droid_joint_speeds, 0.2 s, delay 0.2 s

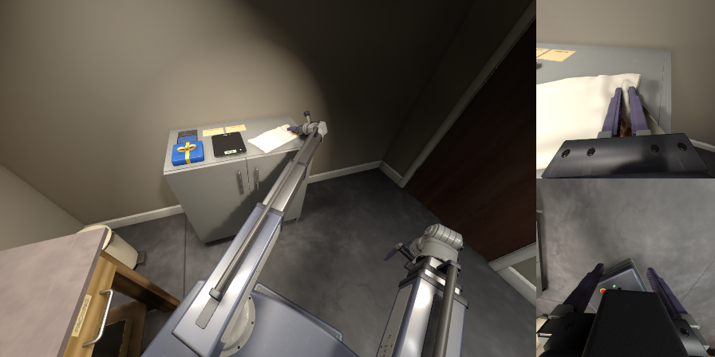R joints 14 14 16 0 -90 18, 466 -276 674, 0 0 -100, -53 -85 0, 80. L joints 2 221 225 -64 -66 -101, 987 392 818, 38 84 -40, 91 -42 0, 12. Torso joints 423. Camera 32 38 1377, 63 33 -70, 47 -88 0

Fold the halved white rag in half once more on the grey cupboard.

[0.00, 0.000, 0.000, 0.00, 0.00, 0.00, 0.00, 0.00, 0.000, 0.000, 0.01, 0.00, -0.01, 0.93, 0.000]
